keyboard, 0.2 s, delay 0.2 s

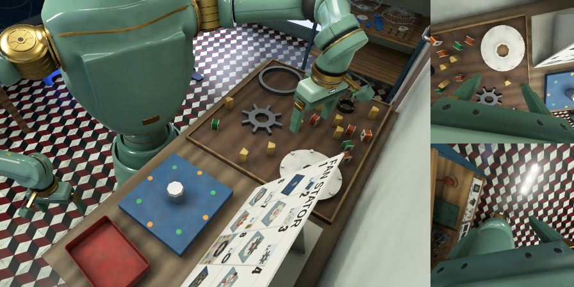R -468 827 445, 0 100 0, -100 0 2, 110. L 234 484 499, -1 100 1, -87 0 -50, 88. Base. Camera 1491, 1 75 66, 100 -1 0

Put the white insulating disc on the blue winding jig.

L> d8 f25 s10 x9
